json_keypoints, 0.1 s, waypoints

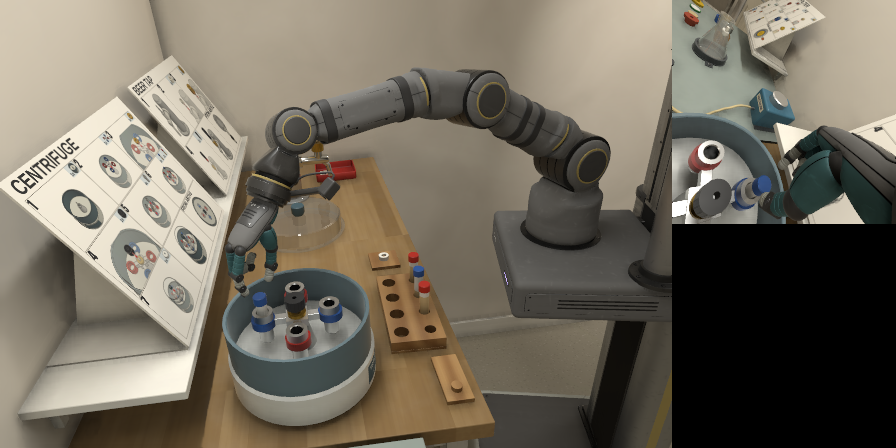R 568 373 181, 2 3 -100, 54 84 4, 19, tips 12 17 104, 13 62 105, 5 36 62. Base. Camera 339 905 563, 17 -87 -47, -99 -15 -9
{"arm": {"points": [564.6, 369.3, 300.6, 557.0, 356.5, 179.9, 578.1, 389.8, 181.5], "thumb": [12.4, 17.0, 104.4], "index": [12.8, 61.6, 105.5], "middle": [5.4, 36.5, 62.0]}, "base": [0.0, 0.0, 0.000]}

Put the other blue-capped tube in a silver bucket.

{"arm": {"points": [565.7, 370.6, 303.4, 556.9, 356.3, 183.0, 578.1, 389.7, 184.0], "thumb": [12.5, 16.8, 104.5], "index": [12.8, 61.3, 105.4], "middle": [5.4, 36.1, 61.3]}, "base": [0.0, 0.5, 0.000]}
